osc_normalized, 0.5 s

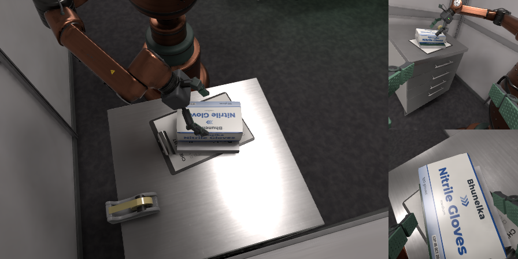R 570 -590 109, 51 27 -82, 47 -88 0, 138. L 438 64 279, -8 -94 -33, -100 7 4, 138. Camera 768 -987 839, -24 40 -88, 86 51 -1

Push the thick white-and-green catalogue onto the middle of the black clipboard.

[-0.006, 0.246, 0.040, 0.007, 0.002, -0.551, -1.00, 0.000, 0.001, 0.000, 0.000, 0.000, 0.000, -1.00]
